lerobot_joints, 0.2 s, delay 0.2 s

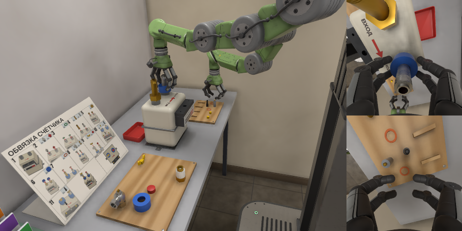R joints 37 25 -6 73 143 112 126, 455 -481 745, 0 0 -100, 94 -34 0, 33, tips 18 -25 130, 18 24 131, -18 24 130, -18 -24 131. L joints -31 58 11 27 140 118 -29, 614 -122 948, 0 0 -100, 94 -34 0, 52, tips 19 34 146, 18 -34 146, -18 -34 146, -18 34 146. Torso joints 738. Base. Camera 147 891 1370, 35 -81 -46, -93 -36 -7
{"right_j1.pos": 37.0, "right_j2.pos": 25.4, "right_j3.pos": -6.5, "right_j4.pos": 73.0, "right_j5.pos": 143.4, "right_j6.pos": 111.8, "right_j7.pos": 126.5, "right_grip.pos": 26, "right_thumb_x.pos": 18.4, "right_thumb_y.pos": -24.6, "right_thumb_z.pos": 130.4, "right_index_x.pos": 18.4, "right_index_y.pos": 24.4, "right_index_z.pos": 130.7, "right_middle_x.pos": -18.4, "right_middle_y.pos": 24.3, "right_middle_z.pos": 130.2, "right_ring_x.pos": -18.4, "right_ring_y.pos": -24.2, "right_ring_z.pos": 130.6, "left_j1.pos": -30.9, "left_j2.pos": 57.6, "left_j3.pos": 11.5, "left_j4.pos": 26.6, "left_j5.pos": 140.3, "left_j6.pos": 117.7, "left_j7.pos": -28.6, "left_grip.pos": 41, "left_thumb_x.pos": 19.2, "left_thumb_y.pos": 34.1, "left_thumb_z.pos": 145.8, "left_index_x.pos": 18.4, "left_index_y.pos": -33.9, "left_index_z.pos": 146.1, "left_middle_x.pos": -18.4, "left_middle_y.pos": -34.2, "left_middle_z.pos": 146.2, "left_ring_x.pos": -18.4, "left_ring_y.pos": 34.5, "left_ring_z.pos": 146.3, "t1.pos": 738.1, "forward.pos": 0.0, "left.pos": 0.0, "turn_left.pos": 0.0}

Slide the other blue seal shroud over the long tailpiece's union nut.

{"right_j1.pos": 37.0, "right_j2.pos": 25.3, "right_j3.pos": -6.4, "right_j4.pos": 73.1, "right_j5.pos": 143.3, "right_j6.pos": 111.8, "right_j7.pos": 126.4, "right_grip.pos": 26, "right_thumb_x.pos": 18.4, "right_thumb_y.pos": -24.7, "right_thumb_z.pos": 130.4, "right_index_x.pos": 18.4, "right_index_y.pos": 24.1, "right_index_z.pos": 130.3, "right_middle_x.pos": -18.4, "right_middle_y.pos": 24.5, "right_middle_z.pos": 130.3, "right_ring_x.pos": -18.4, "right_ring_y.pos": -24.3, "right_ring_z.pos": 130.3, "left_j1.pos": -30.9, "left_j2.pos": 51.1, "left_j3.pos": 28.1, "left_j4.pos": 26.6, "left_j5.pos": 130.0, "left_j6.pos": 134.3, "left_j7.pos": -39.0, "left_grip.pos": 52, "left_thumb_x.pos": 18.2, "left_thumb_y.pos": 41.3, "left_thumb_z.pos": 145.8, "left_index_x.pos": 18.4, "left_index_y.pos": -40.8, "left_index_z.pos": 146.2, "left_middle_x.pos": -18.4, "left_middle_y.pos": -41.0, "left_middle_z.pos": 146.2, "left_ring_x.pos": -18.4, "left_ring_y.pos": 41.3, "left_ring_z.pos": 146.3, "t1.pos": 738.1, "forward.pos": -0.1, "left.pos": -0.1, "turn_left.pos": 0.0}
